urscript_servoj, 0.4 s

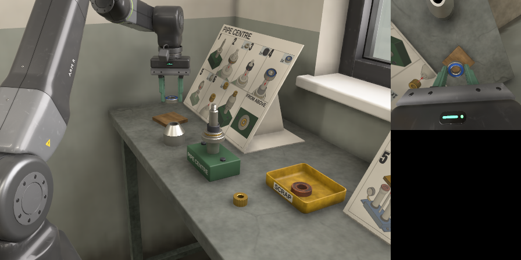R joints -41 52 52 0 76 -10, 593 376 81, 0 0 -100, -78 63 0, 40. Torso joints 380. Base. Camera 28 -523 425, 54 74 -39, 81 -59 0
servoj([-0.7142, 0.9118, 0.9083, -0.0014, 1.3180, -0.1755])
rq_move(162)
set_torso([0.380])
set_base([0.000, 0.000, 0.0000])

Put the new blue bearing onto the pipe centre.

servoj([-0.6689, 0.7753, 0.9693, -0.0015, 1.3966, -0.2213])
rq_move(185)
